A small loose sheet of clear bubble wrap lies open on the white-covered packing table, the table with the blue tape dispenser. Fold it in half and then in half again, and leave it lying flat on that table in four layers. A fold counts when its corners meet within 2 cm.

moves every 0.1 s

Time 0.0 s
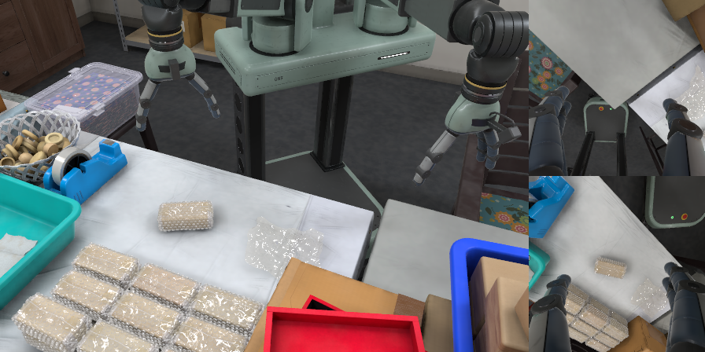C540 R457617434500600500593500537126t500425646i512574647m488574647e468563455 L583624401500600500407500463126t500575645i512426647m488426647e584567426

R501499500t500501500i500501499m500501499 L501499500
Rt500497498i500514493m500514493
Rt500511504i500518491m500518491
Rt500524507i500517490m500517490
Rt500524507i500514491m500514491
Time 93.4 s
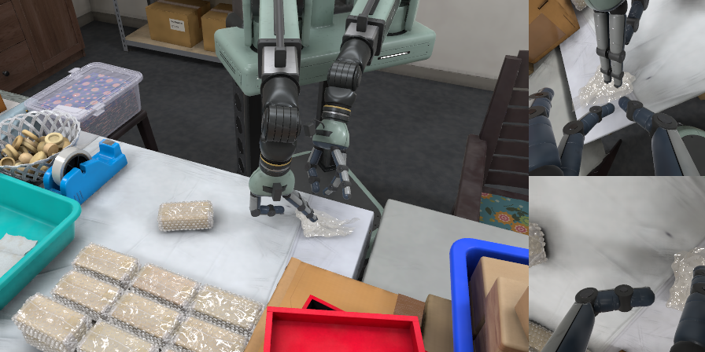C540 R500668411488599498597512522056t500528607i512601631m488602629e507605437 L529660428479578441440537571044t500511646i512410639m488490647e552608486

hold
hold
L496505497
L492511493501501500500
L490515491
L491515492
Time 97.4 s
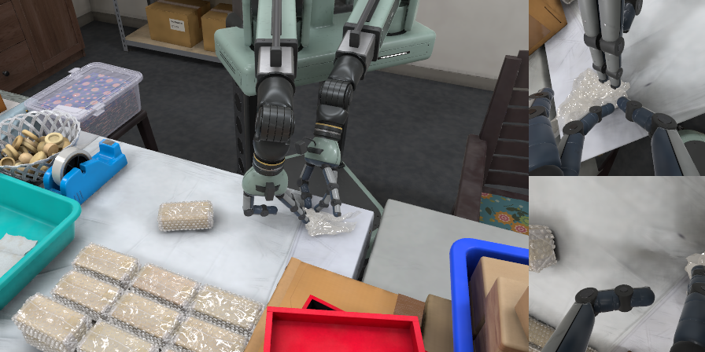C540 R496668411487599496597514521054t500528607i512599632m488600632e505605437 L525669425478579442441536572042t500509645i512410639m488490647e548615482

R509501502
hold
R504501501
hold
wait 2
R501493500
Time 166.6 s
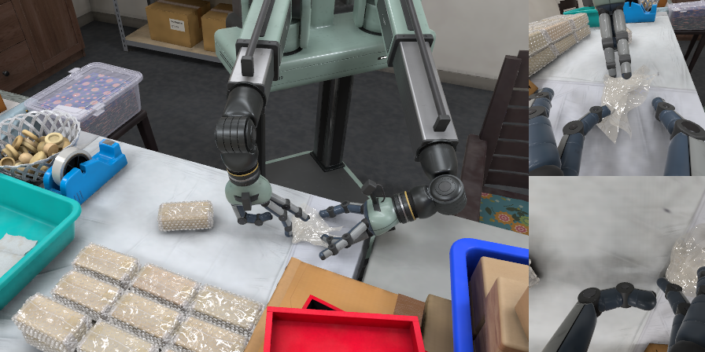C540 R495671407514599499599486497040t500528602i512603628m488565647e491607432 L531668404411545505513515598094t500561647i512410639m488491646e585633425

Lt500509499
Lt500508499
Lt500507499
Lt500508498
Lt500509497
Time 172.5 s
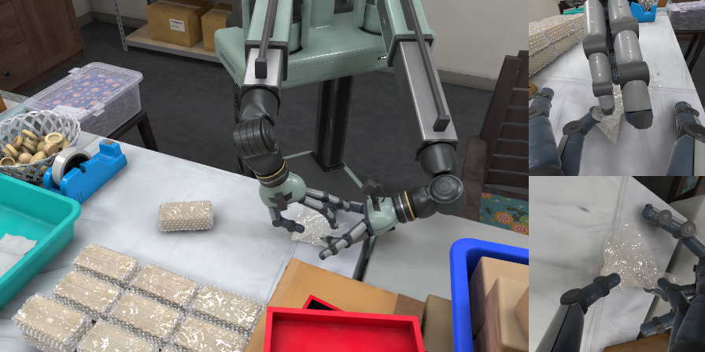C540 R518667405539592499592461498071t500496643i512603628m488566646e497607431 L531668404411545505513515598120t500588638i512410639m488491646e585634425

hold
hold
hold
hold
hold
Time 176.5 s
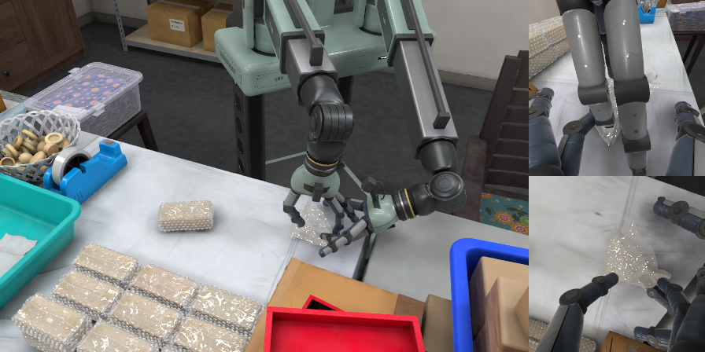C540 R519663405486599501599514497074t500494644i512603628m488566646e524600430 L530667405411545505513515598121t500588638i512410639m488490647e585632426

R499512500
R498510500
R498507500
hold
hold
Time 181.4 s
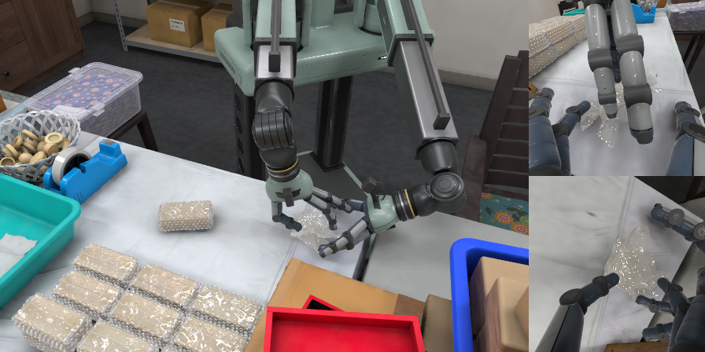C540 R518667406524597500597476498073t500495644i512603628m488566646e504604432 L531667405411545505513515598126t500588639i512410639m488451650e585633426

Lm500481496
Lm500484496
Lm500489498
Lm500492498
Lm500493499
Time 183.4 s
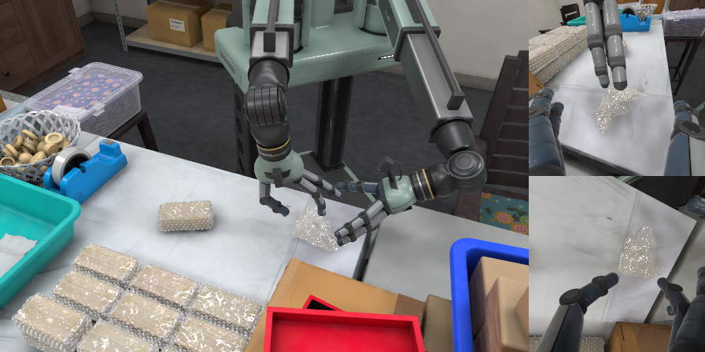C540 R511655407518598499598482497073t500493644i512603629m488565647e501594432 L537656407411545505513515598126t500587640i512411639m488418643e591623428

R487477501t500452502i500452519m500489500 L517476504
R479469503t500447502i500473514m500506500 L527469507m500507503
R473468505t500449498i500493505m500521500 L533468509i500505502
R467469508 L539470511
R466472509m500508499 L540472511
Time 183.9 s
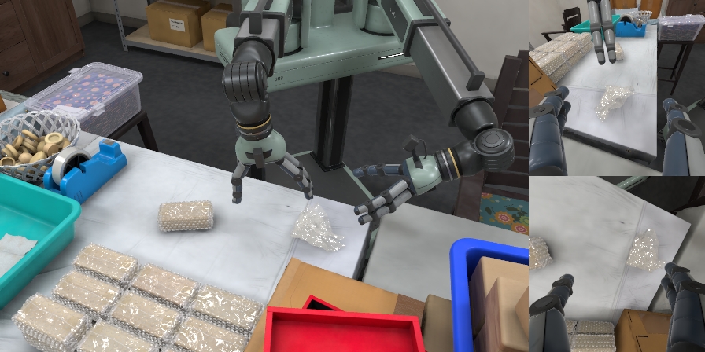C540 R501644408518598499598482497126t500427646i512574646m488573647e495586433 L549644410411545505513515598126t500575645i512426646m488426647e599614431

R474480507t500495499 L530480509
Rt500499500 L517489505
L507495502
hold
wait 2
Rt500497497i500513493m500513494
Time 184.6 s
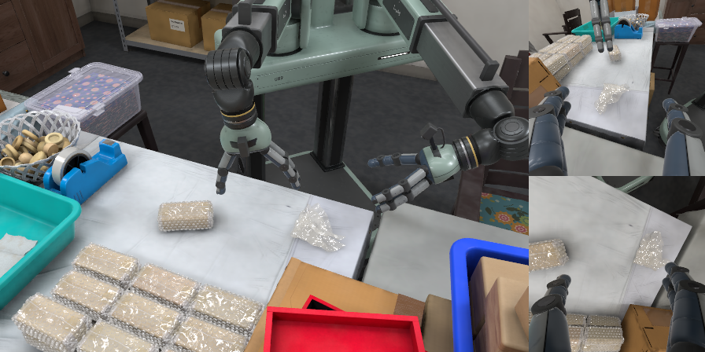C540 R496640409518598499598482497126t500425646i512574647m488574646e489582434 L555641411411545505513515598126t500575645i512426646m488426647e606610433

Rt500509503i500518491m500518491
Rt500524507i500517490m500517490
Rt500524507i500514490m500515490
Rt500527504i500509493
Rt500529501
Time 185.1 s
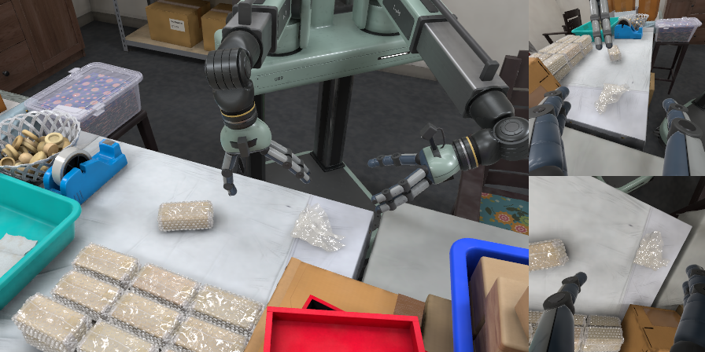C540 R496640409518598499598482497126t500450652i512596634m488597634e489582434 L554641411411545505513515598126t500575645i512426646m488426647e606610433

Rt500527499
Rt500526497
Rt500525496
Rt500524494
Rt500524491
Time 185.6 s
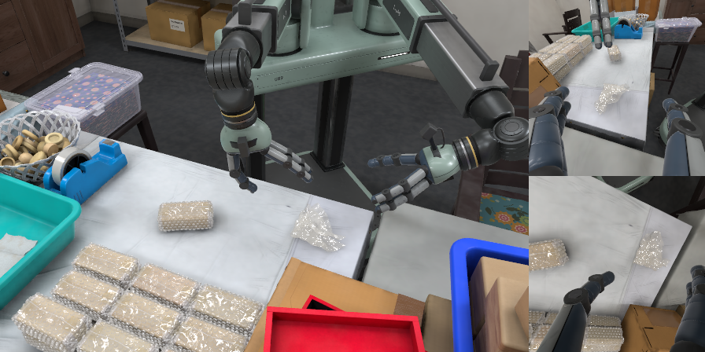C540 R496640409518598499598482497089t500492648i512599632m488599632e489582434 L554641411411545505513515598126t500575645i512426646m488426647e606610433

Rt500524488
Rt500519488
Rt500513489
Rt500508490 Lt500504497i500487494m500487493
Rt500506490 Lt500495502i500482491m500482491
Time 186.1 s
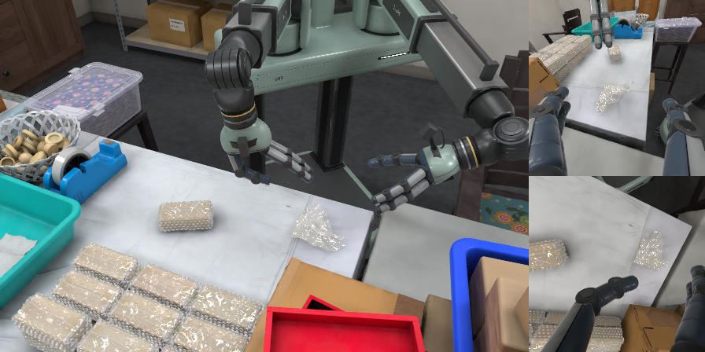C540 R496640409518598499598482497062t500519631i512599632m488599632e489582434 L554641411411545505513515598126t500576645i512424645m488423645e606610433

Rt500506489 Lt500476508i500483490m500483490
Rt500505487 Lt500476508i500484489m500484489
Rt500504487 Lt500476506i500486490m500486490
Rt500503486 Lt500481503
Rt500502490 Li500495496
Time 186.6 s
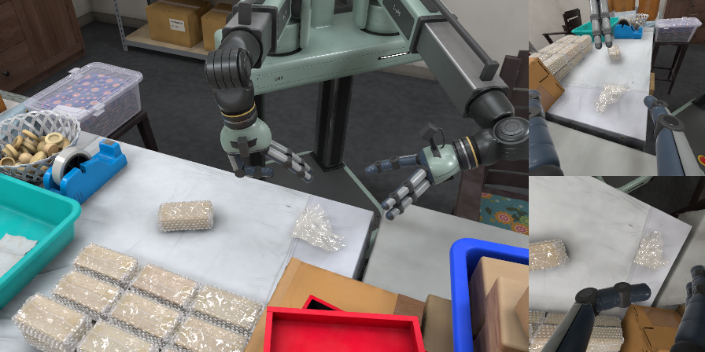C540 R496640409518598499598482497054t500527612i512599632m488599632e489582434 L554641411411545505513515598126t500546653i512398629m488397629e606610433

Lt500494500
Rt500500498 Lt500498500m500499499
Rt500500501 Lm500498498
Rt500500501
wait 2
R497506507500498507500 L486507494499501496500
R493512515500497514500 L472516487497502492500
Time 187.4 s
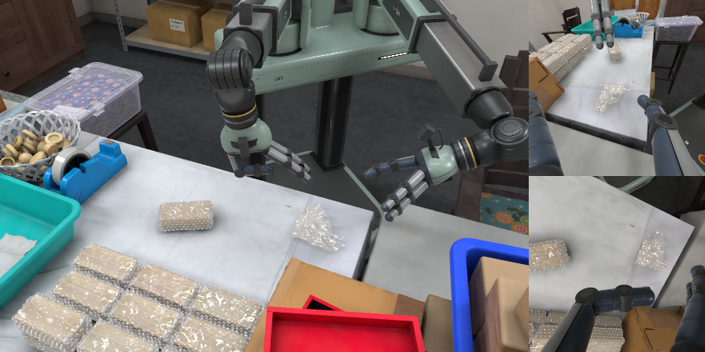C540 R495641410514599500599486498053t500528607i512599632m488599632e490583435 L553642411412547505514515598126t500540654i512396628m488397629e605610432

R490518521500496520500 L461522483496503490500
R489520523499496522500 L459525483496503489500
R489520523499496522500 L462525488497502491500
R490520523499496522500 L467525493498501494500
R491522521500496521500 L472525499
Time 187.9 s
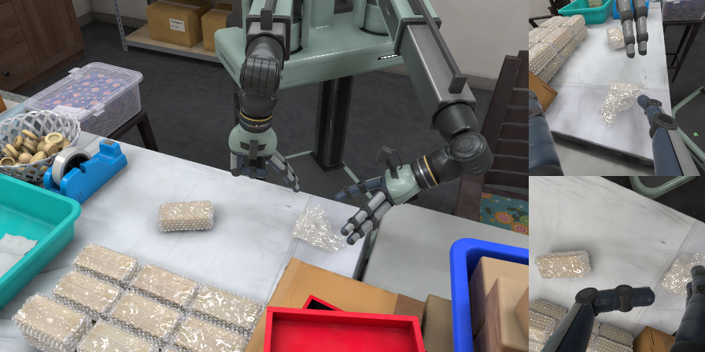C540 R490650419485599499599515503053t500528607i512599632m488599632e500589444 L538652405418557506519517597126t500540654i512396628m488397629e589613426

R493523518500496520500 L477524503
R496525512500497514500 L485517504
R499527507 L492509503
R501529503
R502529501
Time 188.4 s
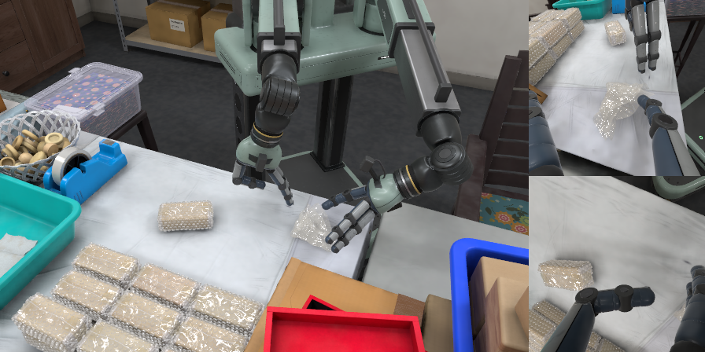C540 R489661423471596498595529506053t500528607i512599632m488599632e507599449 L532658406419558506519517597126t500540654i512396628m488397629e583618427

R502522500
hold
hold
hold
hold
hold
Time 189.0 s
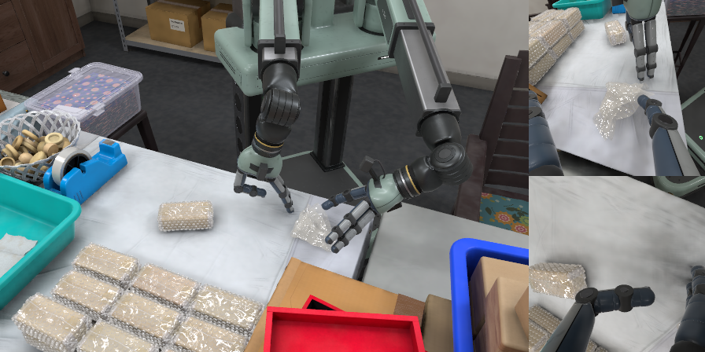C540 R489665423471596498595529506053t500528607i512599632m488599632e507603449 L532658406419558506519517597126t500540654i512396628m488397629e583618427

L499502495
R501498500501500500500 L498506491
R504496498507501497500 L498510489
R507493495513501494500 L499512492
R510492493515501493500 L499513495
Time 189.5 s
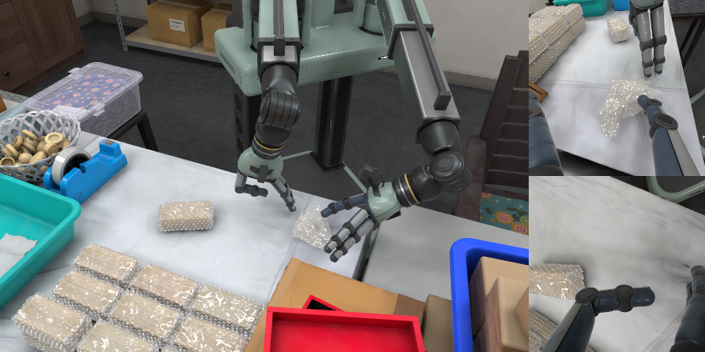C540 R490664422474596506596525508053t500528607i512599632m488599632e507603445 L532661403419558506519517597126t500540654i512396628m488397629e583621424

R512492493513501494500 L500513498
R513493494 L500513499
R513494495 L500513500
R513497495 L500509500
R512500496501500500500
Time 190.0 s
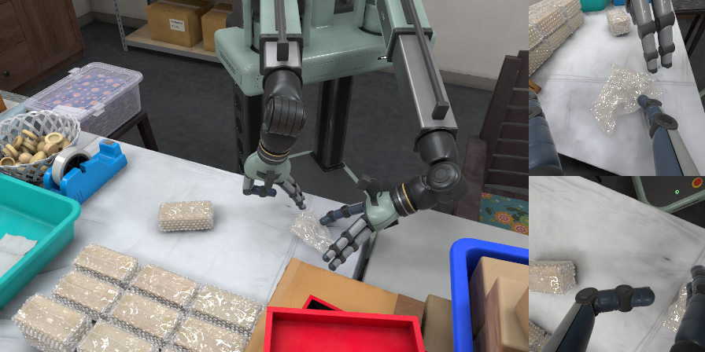C540 R495662420478596515597521509053t500528607i512599632m488599632e508601436 L532666403419558506519517597126t500540654i512396628m488397629e582625423

R511503496 L500501500
R509505497
R507507497
R506508498
R504506499
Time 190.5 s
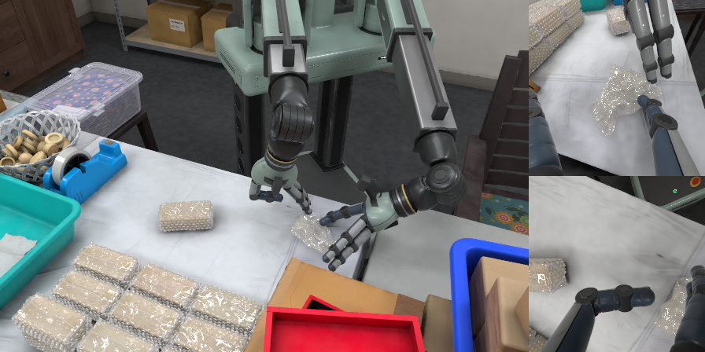C540 R498665419478596516597521510053t500528607i512599632m488599632e511603434 L532667403419558506519517597126t500540654i512396628m488397629e582626423

hold
hold
hold
R500502497504500500500
R500504495507500500500
R500507495507500500500
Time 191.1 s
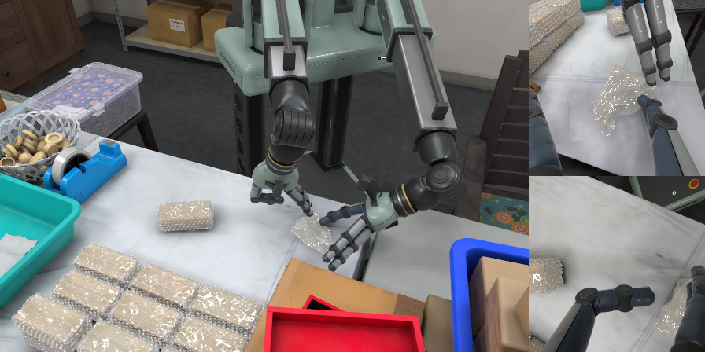C540 R499666418478596518597520510053t500528607i512599632m488599632e511604432 L532667403419558506519517597126t500540654i512396628m488397629e582626423

R500509497
R500506499
R499501500
R499496501
R498492502
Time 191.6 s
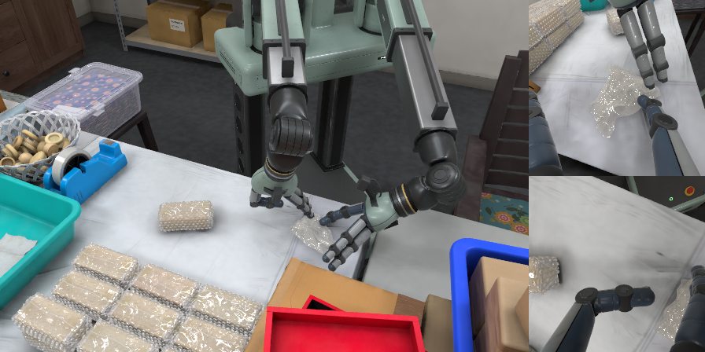C540 R499667418480595522598518511055t500528607i512599632m488601630e510606429 L532667403419558506519517597126t500540654i512396628m488397629e582626423

R495493503
R493497504
R494503504
R497508502
R499509501
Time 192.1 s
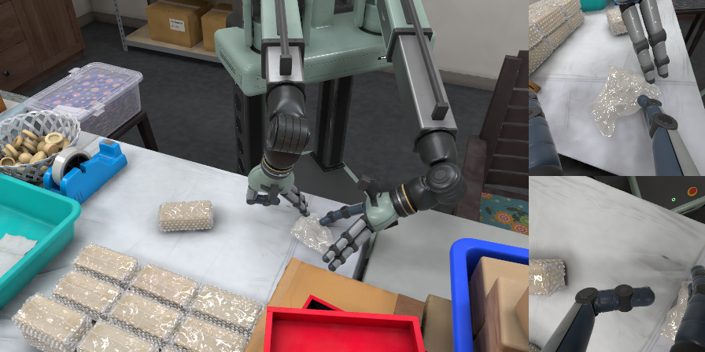C540 R497667419478595522597519511054t500528607i512599632m488600631e509605430 L532667403419558506519517597126t500540654i512396628m488397629e582626423

R500508500
R500503500
R500499500
hold
hold
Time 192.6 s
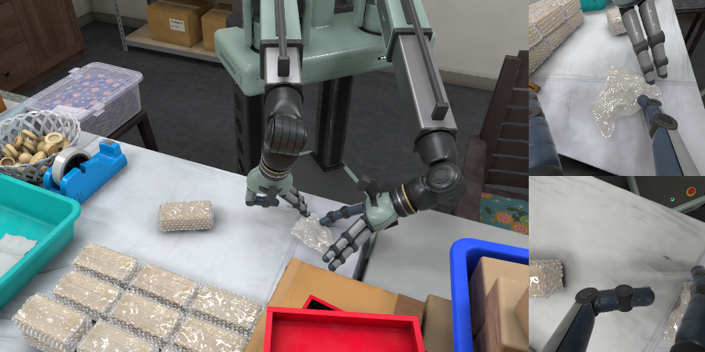C540 R496667419480595522598518511055t500528607i512599632m488602630e508606430 L532667403419558506519517597126t500540654i512396628m488397629e582626423

R501499500
hold
hold
hold
L500493501
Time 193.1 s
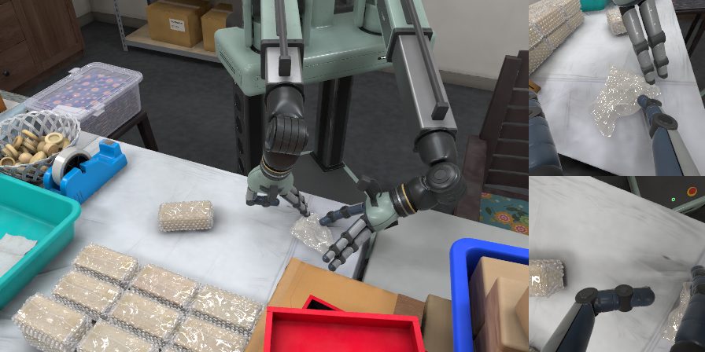C540 R496667419479595522598519511055t500528607i512599632m488601630e509606430 L532666403419558506519517597126t500540654i512396628m488397629e582626423

L499487502
L495484505
L492487508
L489493509
L490498509
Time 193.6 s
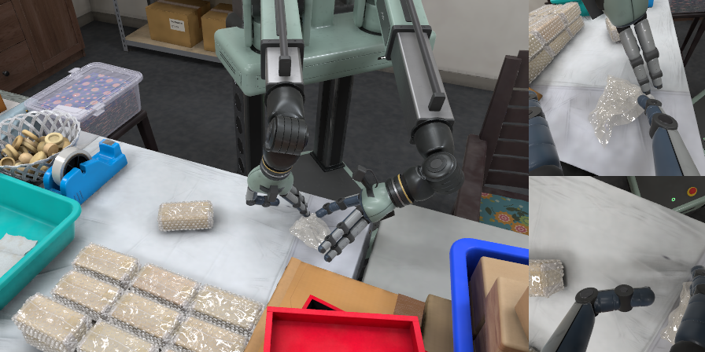C540 R496667419479595522598519511055t500528607i512599632m488601630e509606430 L529662405419558506519517597126t500540654i512396628m488397629e580622425

L492504506
L495508504
L497511502
L499512501
L500509501
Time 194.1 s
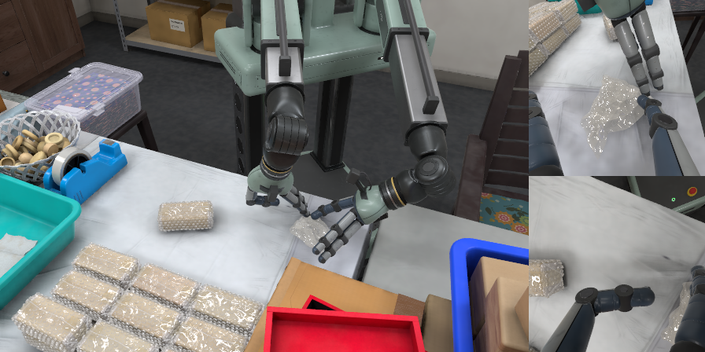C540 R496667419479595522598519511055t500528607i512599632m488601630e509606430 L527666406419558506519517597125t500539654i512396628m488397629e579624427

hold
hold
L500501500499500499500
hold
hold
hold
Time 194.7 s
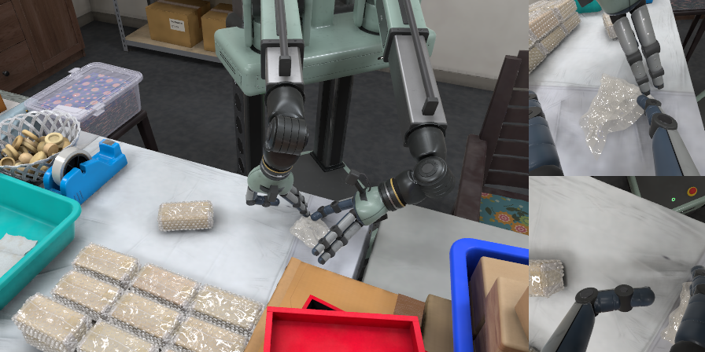C540 R496667419479595522598519511055t500528607i512599632m488601630e509606430 L527666406419558506520517597125t500539654i512396628m488397629e578625427

R499495500500500502500
R498490501
R495492502
R493498503501501502500
R493506502
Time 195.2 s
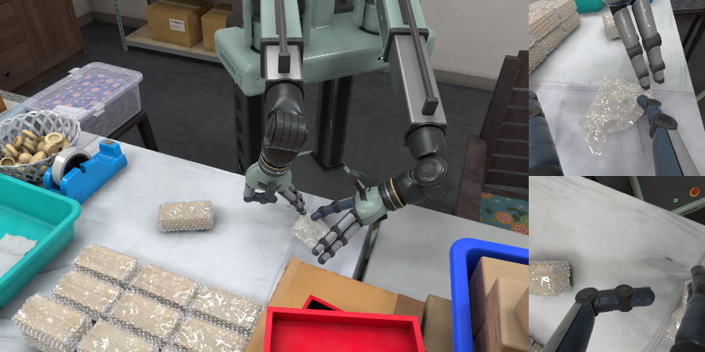C540 R495666420477595523597521511054t500528607i512599632m488599631e509604431 L527666406419558506520517597125t500539654i512396628m488397629e578625427

R496511501
R498511500500500500500
hold
R500500500
R500493501
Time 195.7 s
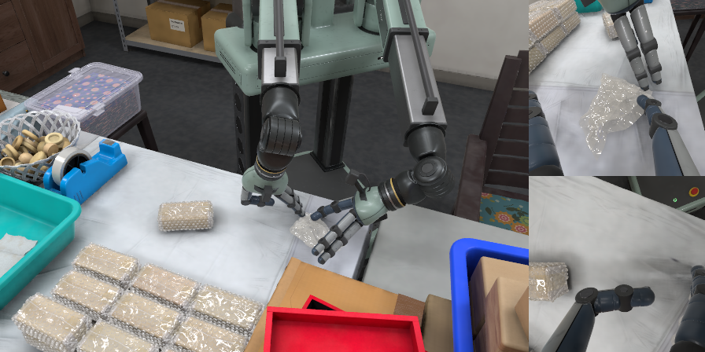C540 R494668420479595523598519511055t500528607i512599632m488602630e507606430 L527666406419558506520517596125t500539654i512396628m488397629e578625427

R495490502
R490491503
R488497503
R491503502
R497506501
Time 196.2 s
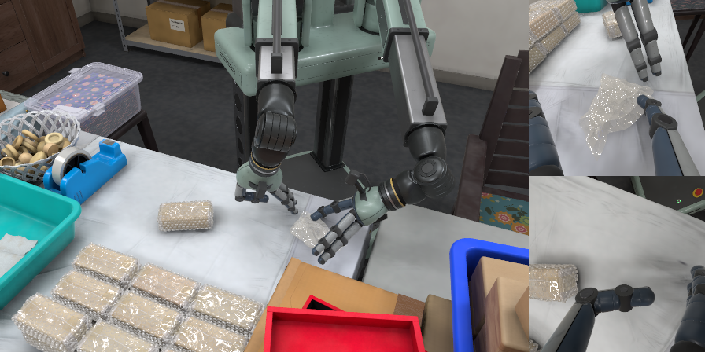C540 R490666421477595523597521511054t500528607i512599632m488599632e505605431 L527666406419558506520517597125t500539654i512396628m488397629e578625427

R503505499
R507502497
R509499496
R509497496
R509494497
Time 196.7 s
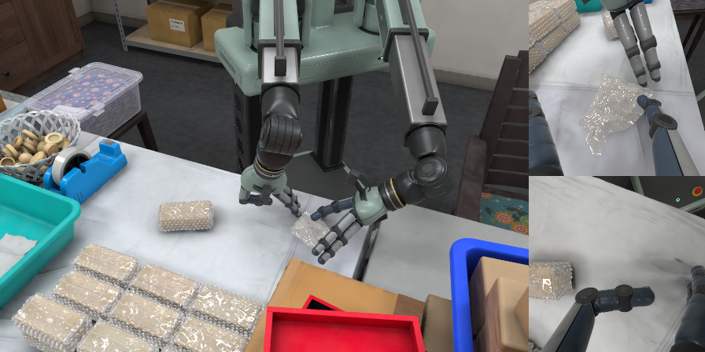C540 R493667419477595523597521511053t500528607i512599632m488599632e507606430 L527666406419558506520517597125t500539654i512396628m488397629e578625427

R508492497
R507491498
R506491498
R506490498
R506490497
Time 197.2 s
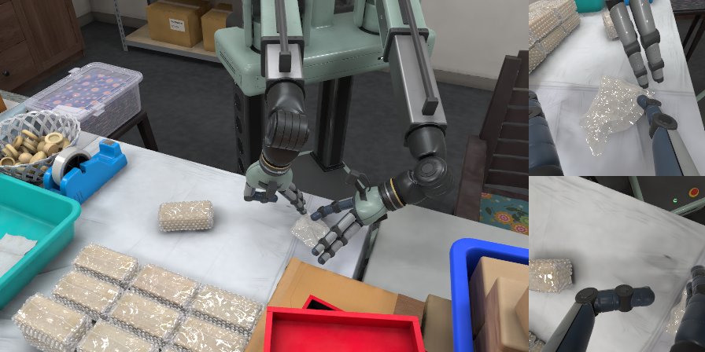C540 R496664418477595523597521511053t500528607i512599632m488598632e509603430 L527666406419558506520517597125t500539654i512396628m488397629e578625427

R506491497
R507492497
R508492498
R509493497
R509495497
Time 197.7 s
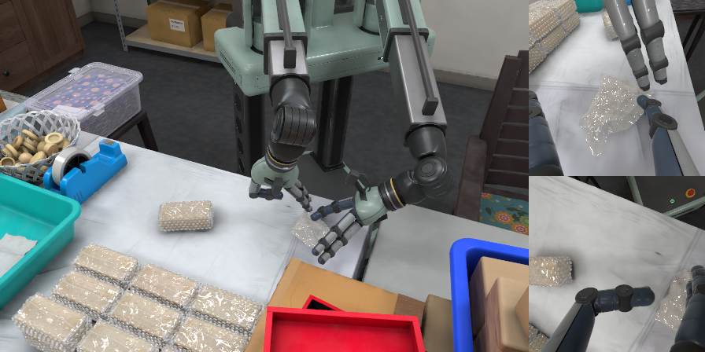C540 R498661417477595523597521511053t500528607i512599632m488599632e511601429 L527666406419558506520517597125t500539654i512396628m488397629e578625427

hold
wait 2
R501499500
hold
hold
R501493500
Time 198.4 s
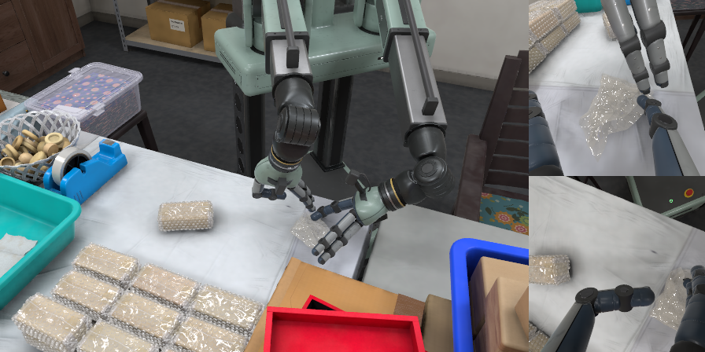C540 R500660417477595523597521511053t500528607i512599632m488599632e513600428 L527666406419558506520517597125t500539654i512396628m488397629e578625427

R501487499 L500499500
R504481498 L501497500
R507479498 L502495499
R509478497 L505493499
R510479497 L507490498
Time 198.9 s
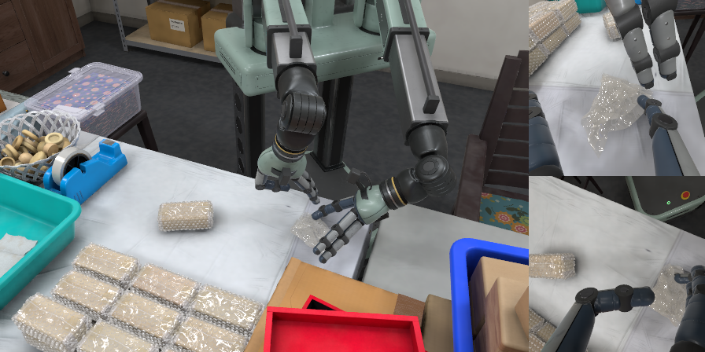C540 R502653416477595523597521511053t500528607i512599632m488599632e514595427 L528665406419558506520518596126t500539654i512396628m488397629e579624427

R508485497 L510489497
L512488496
R502496500 L514488495
L515487494
L518486495
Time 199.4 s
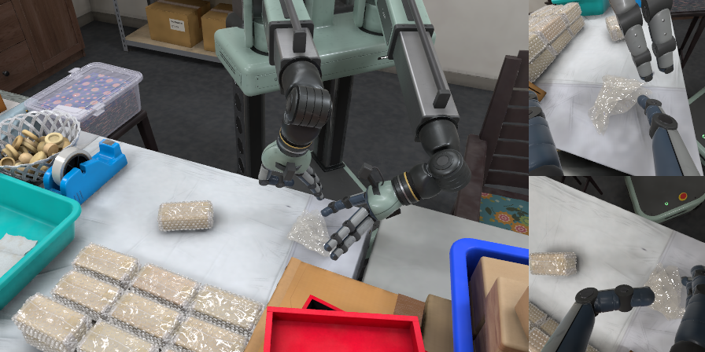C540 R503650415477595523597521511053t500528607i512599632m488599632e515592427 L533660404419558505519518596126t500539654i512396628m488397629e583620426

L521486496
L524485498
L525485498
L519489499
L511493500
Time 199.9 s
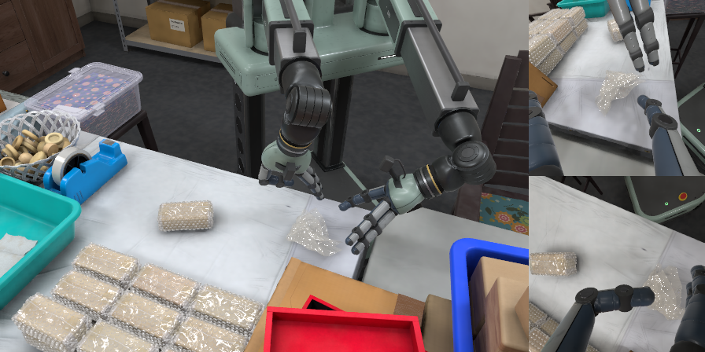C540 R503650415477595523597521511053t500528607i512599632m488599632e515592427 L541655403419558505519518596126t500539654i512396628m488397629e590616425

hold
hold
hold
hold
L500502511503493503500
L500504522505487506500
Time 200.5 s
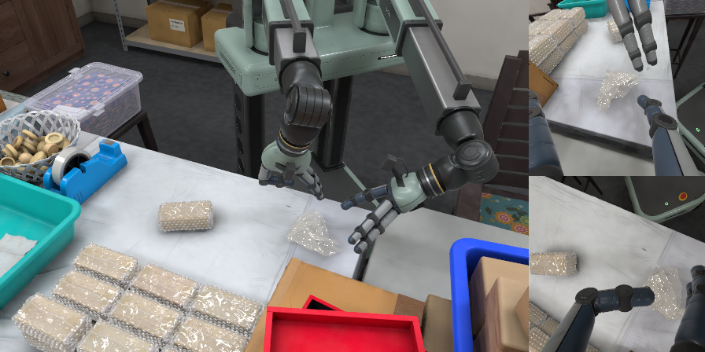C540 R503650415477595523597521511053t500528607i512599632m488599632e515592427 L542655404419558505518517597126t500539654i512396628m488397629e591616425

L501506532507481509500
L501506535507479510500
L501507537507478510500
L500506536507478510500
L499506534507478510500
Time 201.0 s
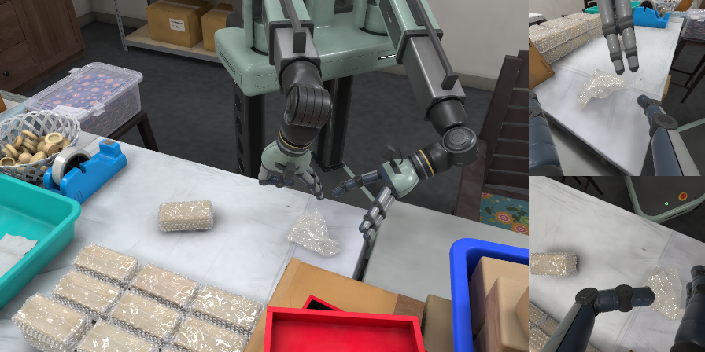C540 R503650415477595523597521511053t500528607i512599632m488599632e515592427 L542658417413547486489509599126t500539654i512396628m488397629e594623449

L497506531507478510500
L494506526504478510500
L491506521501477509500
L488505515498477508500
L486504511496476508500
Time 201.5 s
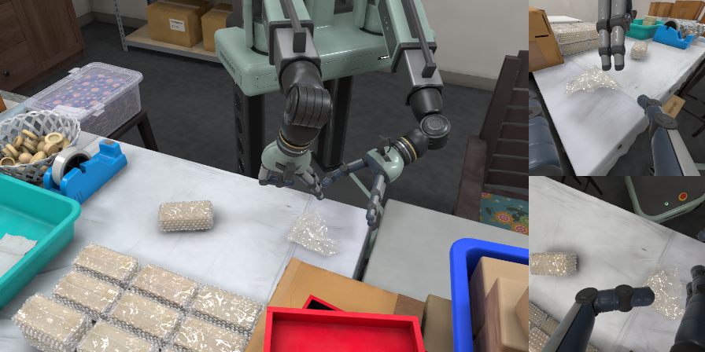C540 R503650415477595523597521511053t500528607i512599632m488599632e515592427 L539660426416537461458500591126t500539654i512396628m488397629e590629473

L484504508495476507500
L484504507495476507500
L484504507495476507500
L485504507496477507500
L490504505497483505500
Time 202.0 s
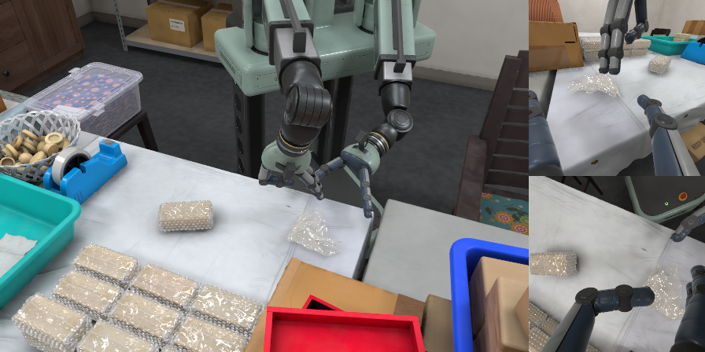C540 R503650416477595523597521511053t500528607i512599632m488599632e515592427 L533661428430525433431501572126t500539654i512396628m488397629e578634491

L495503503
hold
L499500501500499500500
hold
hold
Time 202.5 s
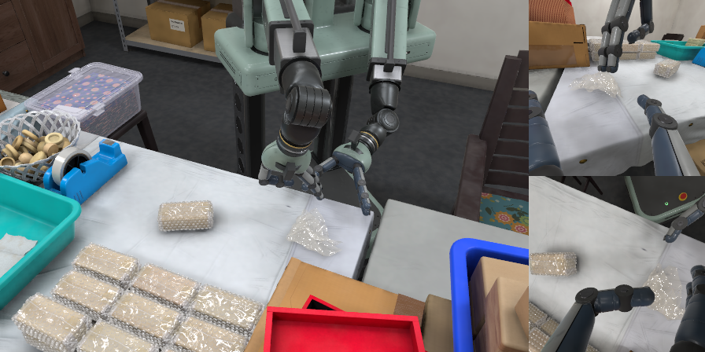C540 R503650416477595523597521511053t500528607i512599632m488599632e515592427 L531662429435523427425500566126t500539654i512396628m488397629e574636494

hold
R495504501496507500500 L497500497502500496500
R490509503492513500500 L494501494504500491500
R485513504489519500500 L491501491506499487500
R484514504488521500500 L490501490507499486500
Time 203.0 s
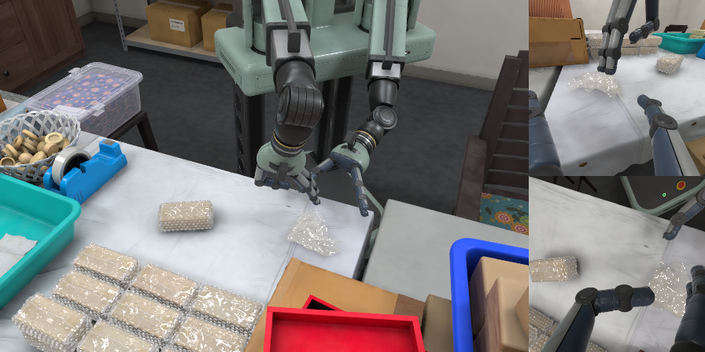C540 R501653416479596519598521499053t500528607i512599632m488599632e512594429 L530663427437530428425503566126t500539654i512396628m488397629e572633493

R483514504487521500500 L490500489507499486500
R484514504487521500500 L489500489507499486500
R486515504489519500500 L489500489506499485500
R489515504491515500500 L490500490506498486500
R493516502494510500500 L494500492504498490500
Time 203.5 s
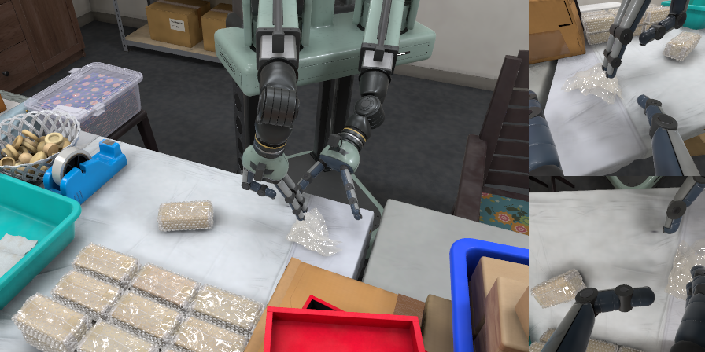C540 R495659417483598509593518469053t500528607i512599632m488599632e505598437 L525664423446548431426512566126t500539654i512396628m488397629e565625487

R496516501
R499515501
R500513501
R500511500
R500510500
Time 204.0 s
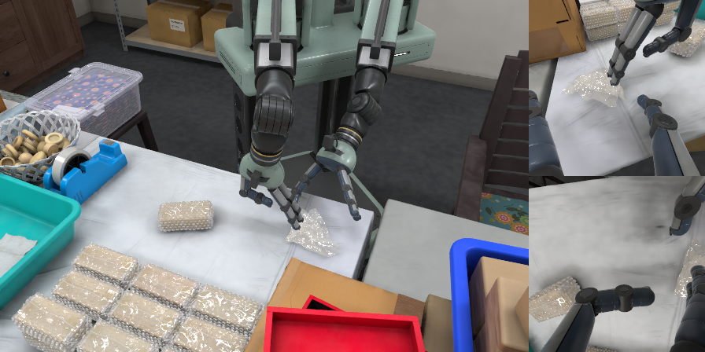C540 R494665418484598506592517464053t500528607i512599632m488599632e504602439 L525664422449552431426514565126t500539654i512396628m488397629e562624486

R501509500
R501508500
R501506500
hold
hold
